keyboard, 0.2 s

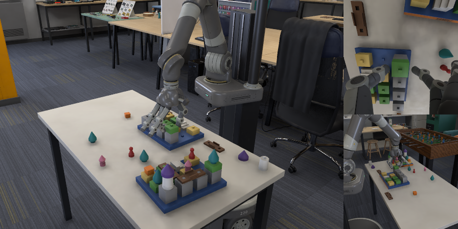R -3 587 1164, 0 100 0, -79 0 -61, 57, tips 0 -41 176, 30 124 158, 0 39 178, -30 122 160. Base. Camera 684, 0 42 91, 100 0 0

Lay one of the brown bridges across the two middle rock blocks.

> ring 0 2 -1
